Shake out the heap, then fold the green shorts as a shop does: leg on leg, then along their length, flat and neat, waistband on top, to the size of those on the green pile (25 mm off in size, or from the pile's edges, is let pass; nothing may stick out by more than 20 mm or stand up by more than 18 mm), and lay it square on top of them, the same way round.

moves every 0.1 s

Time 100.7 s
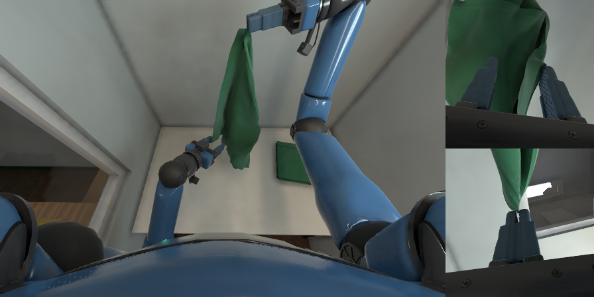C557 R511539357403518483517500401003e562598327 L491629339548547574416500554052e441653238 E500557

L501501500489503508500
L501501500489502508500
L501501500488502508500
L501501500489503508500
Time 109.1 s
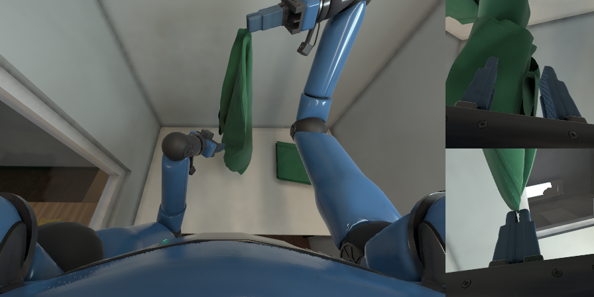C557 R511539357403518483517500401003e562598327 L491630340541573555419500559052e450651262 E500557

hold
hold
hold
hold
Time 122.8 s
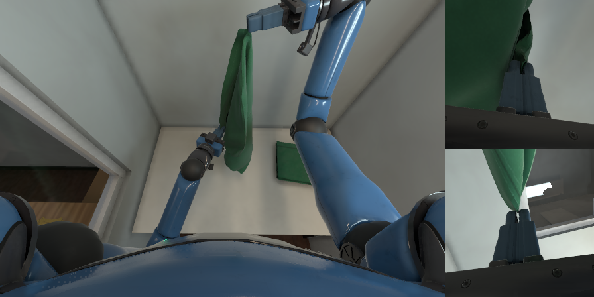C557 R511539357403518483517500401003e562598327 L497631358541518589409500542003e441653240 E500557

hold
hold
hold
hold
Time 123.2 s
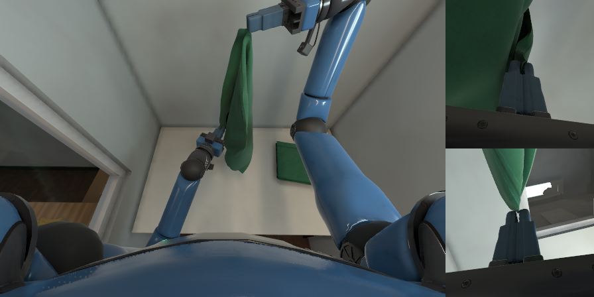C557 R511539357403518483517500401003e562598327 L497631358541518589409500542003e441653240 E500557

hold
hold
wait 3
R504500500500501500500 L494497501501500503500
R510501501500503500500 L487495502501501507500
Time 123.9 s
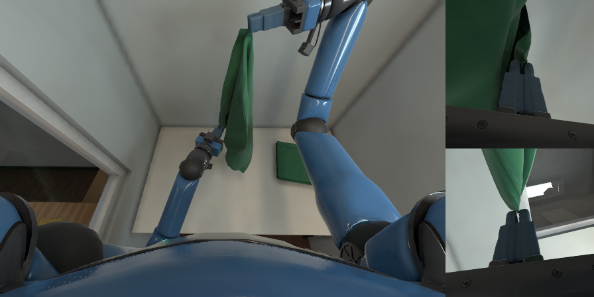C557 R512539357403518484516500401003e563598327 L495630359541519589409497542003e441653240 E500557

R515502501500504499500 L481492503502503512500
R519503502500505498500 L477490505502503515500
R520505503500505498500 L476488505502503515500
R519506503500505499500 L476487504503503516500
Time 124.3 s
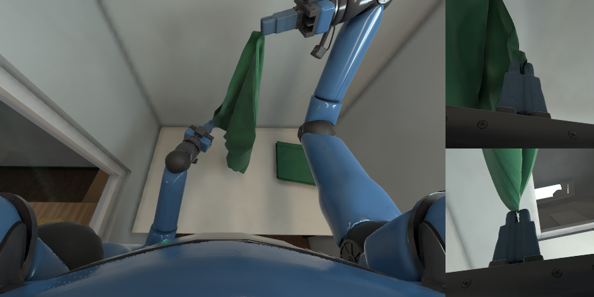C557 R520541359402520492508500400003e568599326 L485625361541525588415476546003e443653243 E500557

R518507504500506499500 L476486504503503516500
R517508504500506498500 L477485505502503516500
R516510503500505498500 L477484504502503516500
R515511503500505498500 L478482504502503516500
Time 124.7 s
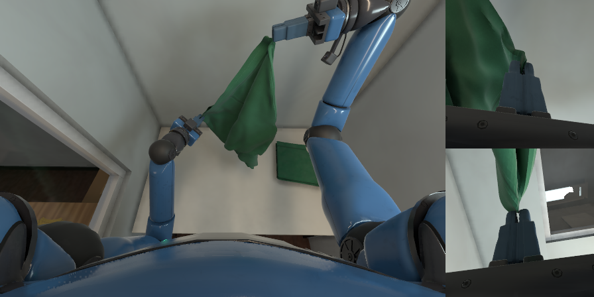C557 R528546361403523500499499400003e573601323 L474619363538531587426454549003e444653251 E500557

R515511504500506498500 L479481504502503516500
R515512504500506498500 L480481504503503516500
R514514504500506498500 L481480504503503516500
R512514503500505498500 L482479504502503515500
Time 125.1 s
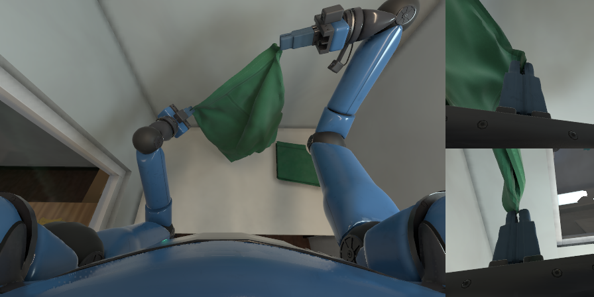C557 R534552363404526509490499400003e577605320 L466610365534537586442436550003e444651263 E500557

R511514503500505498500 L482478504502503515500
R511515504499506498500 L483477504502503516500
R510516504499506499500 L484477504502503516500
R509517504500506499500 L486476504503503516500
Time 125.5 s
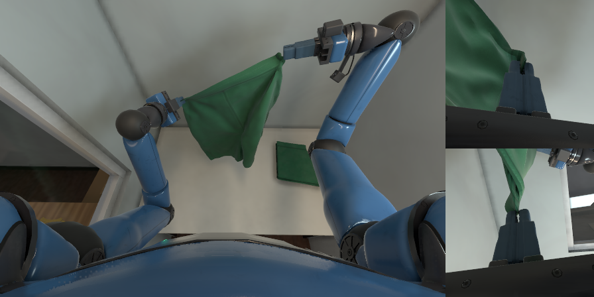C557 R539559365406528517482499402003e579610316 L458600367529542586463422551003e442647277 E500557

R508517503500505498500 L487475504503503516500
R507518503500505498500 L487474504502503516500
R505519503500506498500 L489474504502503516500
R504519503500506498500 L490474504502503515500
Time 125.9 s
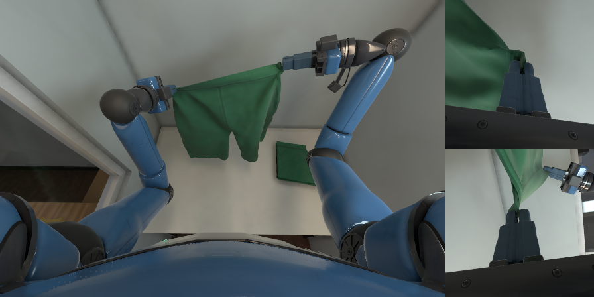C557 R541567366408531524474499403003e579616312 L454590368523545586483415549003e441639292 E500557

R503519504500506498500 L491474504502503515500
R502518504500506498500 L492474504503503515500
R502515502500504498500 L495478503502503513500
R502511501500503498500 L496484502502502509500
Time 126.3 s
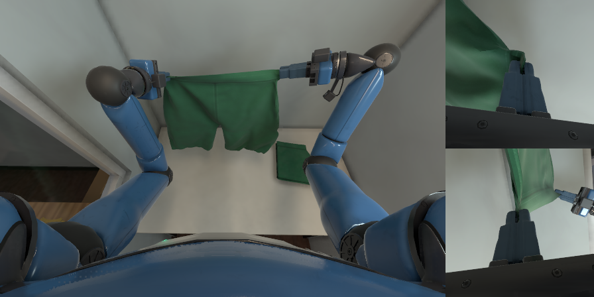C557 R542575368411533532467500406002e577622308 L451578370517547587506412547003e441630304 E500557

R501505501 L498491500501500505500
R501501500
hold
L499500500
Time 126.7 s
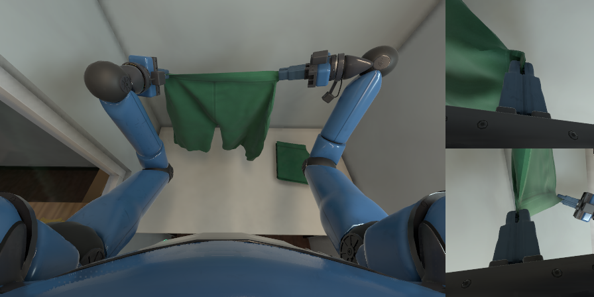C557 R541577368412534532466500406002e576622307 L450577370516547587509412546003e441628307 E500557

hold
hold
hold
hold
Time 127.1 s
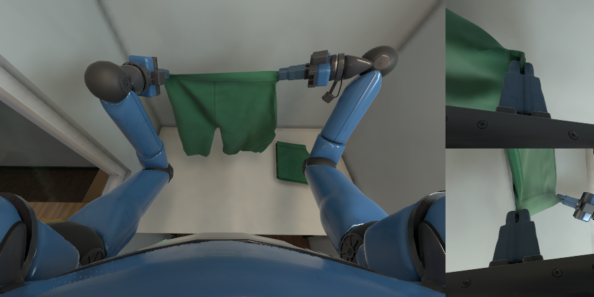C557 R541577368412534532466500406002e576622307 L450577371516547587509412547003e441628306 E500557

hold
hold
hold
hold
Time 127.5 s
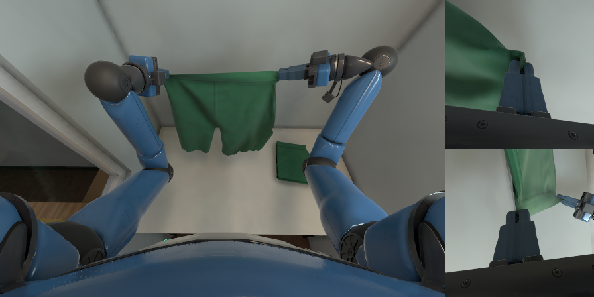C557 R541577368412534532466500406002e576622307 L450577371516547587509412547003e441628307 E500557

hold
hold
hold
hold
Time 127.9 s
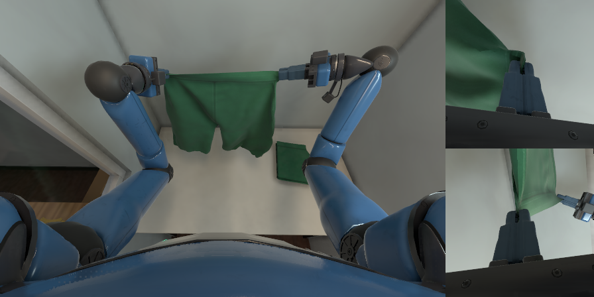C557 R541577368412534532466500406002e576622307 L450577371516547587509412547003e441628306 E500557

hold
hold
hold
hold
